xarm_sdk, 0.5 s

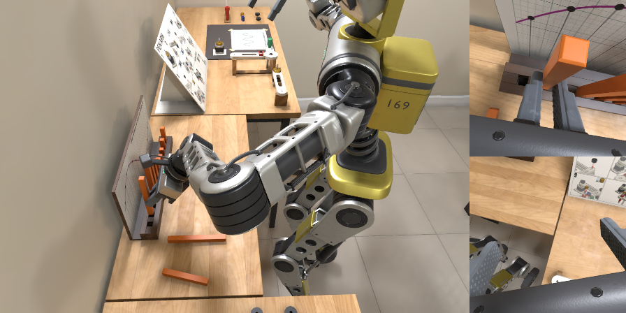R 335 -279 377, 41 41 -82, 71 -70 1, 110. L 463 319 98, 58 20 -79, 33 -95 0, 13. Base. Camera 101 781 769, 21 -69 -69, -96 -29 0
right.set_servo_cartesian([334.9, -279.1, 377.1, 179.6, -35.1, 45.5])
right.set_gripper_position(850)
left.set_servo_cartesian([463.4, 319.4, 97.9, 179.9, -37.7, 19.0])
left.set_gripper_position(100)
base.move(0.0, 0.0, 0.0)

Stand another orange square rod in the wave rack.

left.set_servo_cartesian([463.9, 319.6, 89.9, 179.9, -37.7, 19.0])
left.set_gripper_position(0)
